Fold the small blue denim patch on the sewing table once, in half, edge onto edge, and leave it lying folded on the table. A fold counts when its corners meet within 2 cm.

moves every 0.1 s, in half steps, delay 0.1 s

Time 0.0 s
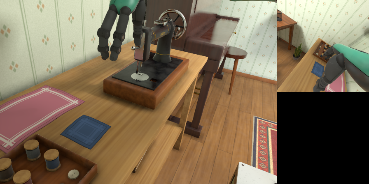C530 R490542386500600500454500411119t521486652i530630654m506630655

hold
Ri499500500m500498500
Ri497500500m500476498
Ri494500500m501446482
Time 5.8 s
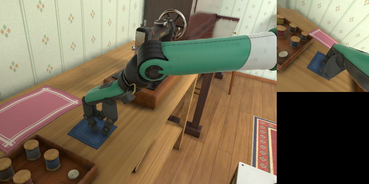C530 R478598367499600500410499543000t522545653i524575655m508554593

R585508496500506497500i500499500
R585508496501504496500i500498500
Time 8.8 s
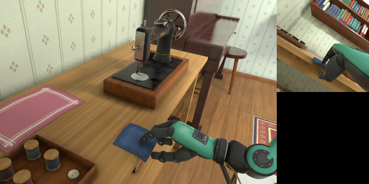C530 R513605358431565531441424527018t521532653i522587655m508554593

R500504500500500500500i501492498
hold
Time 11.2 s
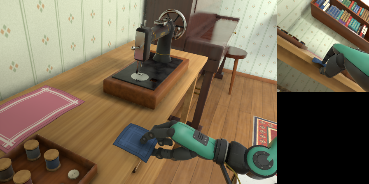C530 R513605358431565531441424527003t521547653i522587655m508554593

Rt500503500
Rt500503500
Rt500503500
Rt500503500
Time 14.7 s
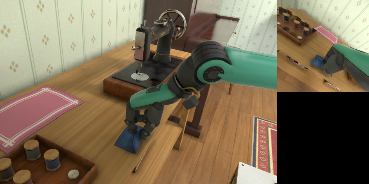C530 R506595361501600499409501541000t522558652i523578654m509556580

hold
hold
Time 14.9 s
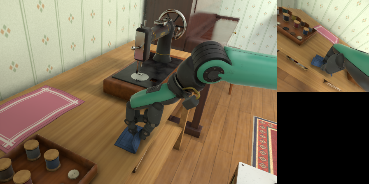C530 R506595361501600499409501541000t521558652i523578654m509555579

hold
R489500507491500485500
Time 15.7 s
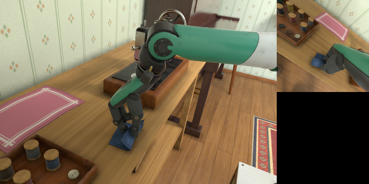C530 R499596364533593483415537538000t521558652i523578654m509555579

R488500506489500479500
R492502504491500483500
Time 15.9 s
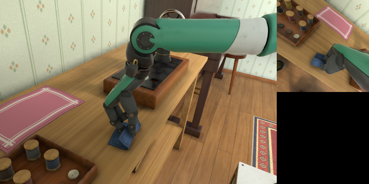C530 R498596365542588478420547536000t521558652i523578654m509555579

R496500502494500488500
hold
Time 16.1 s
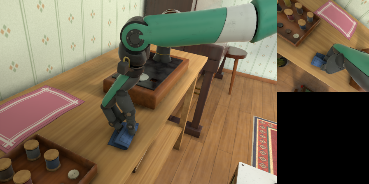C530 R498596365548584475423554534000t521558652i523578654m509555579

R500500500
hold
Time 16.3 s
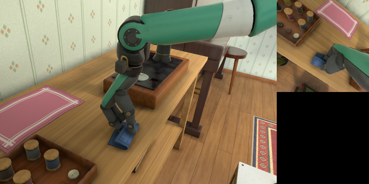C530 R498596365549584475423555534000t521558652i523578654m509555579

hold
hold
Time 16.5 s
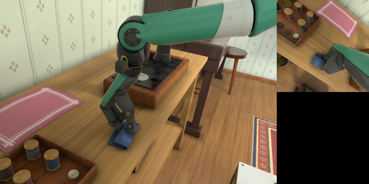C530 R498596365548584475423554534000t521558652i523578654m509555579

hold
hold
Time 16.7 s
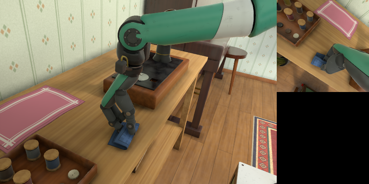C530 R498596365548584475423554534000t521558652i523578654m509555579

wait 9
R498494503
R495490506
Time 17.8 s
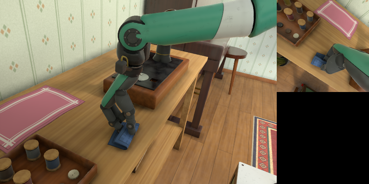C530 R498596365548584475423554534000t521558652i523578654m509555579

R493490509500500503500
R491492511502500504500
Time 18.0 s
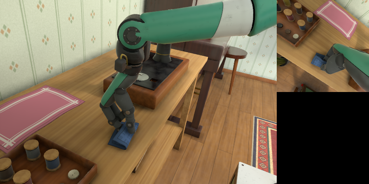C530 R497595365548584475423554534000t521558652i523578654m509555579

R491496511502500504500
R490498510502500504500
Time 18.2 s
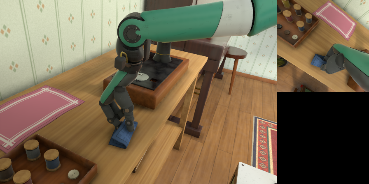C530 R496594367547585476422553534000t521558652i523578654m509555579

R495500506
hold
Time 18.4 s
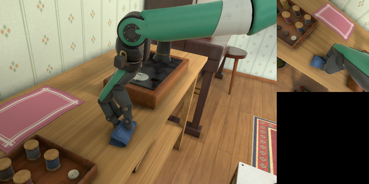C530 R495594368546586476422551535000t521558652i523578654m509555579

hold
hold
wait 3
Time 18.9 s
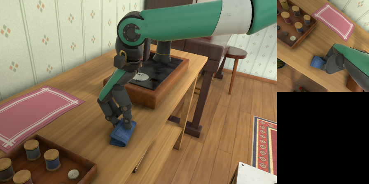C530 R495594368545586477421551535000t521558652i523578654m509555579

hold
hold
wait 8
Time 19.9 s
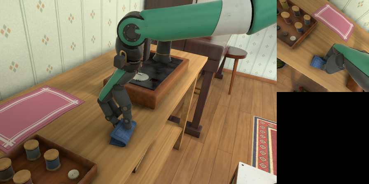C530 R495594368545586477421551535000t521558652i523578654m509555579

hold
hold
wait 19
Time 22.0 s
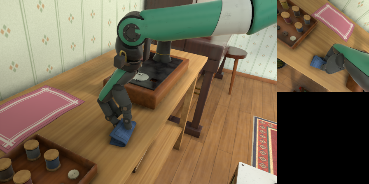C530 R495594368545586477421551535000t521558652i523578654m509555579

hold
hold
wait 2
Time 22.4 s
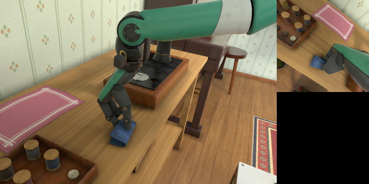C530 R495594368545586477421551535000t521558652i523578654m509555579

hold
hold
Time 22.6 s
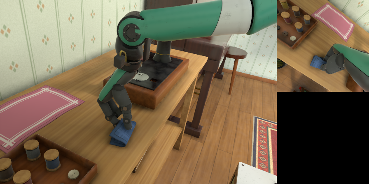C530 R495594368545586477421551535000t521558652i523578654m509555579

hold
hold
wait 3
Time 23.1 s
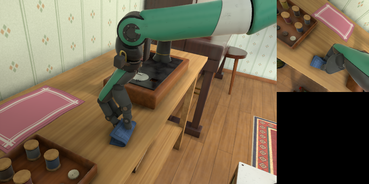C530 R495594368545586477421551535000t521558652i523578654m509555579

hold
hold
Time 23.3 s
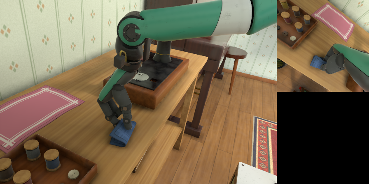C530 R495594368545586477421551535000t521558652i523578654m509555579

hold
hold
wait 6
